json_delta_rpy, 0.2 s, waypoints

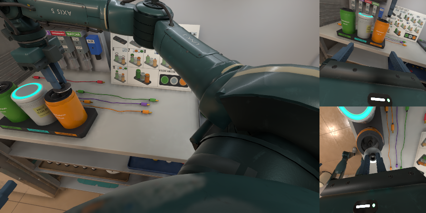R 565 -123 206, -1 0 -100, 56 -83 0, 19. L 433 129 128, 66 -73 -18, -74 -67 0, 105. Base. Head -48 46. Camera 84 -59 479, 47 -52 -72, -74 -67 0

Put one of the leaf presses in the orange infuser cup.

{"right": {"position": {"x": 15.5, "y": 17.0, "z": -7.0}, "rotation": {"roll": 0.0, "pitch": -0.4, "yaw": 0.4}, "grip": 0.09}, "left": {"position": {"x": 0.0, "y": -0.4, "z": 0.0}, "rotation": {"roll": -0.2, "pitch": -0.2, "yaw": -0.6}}, "head": {"pan": 0.1, "tilt": 0.0}}
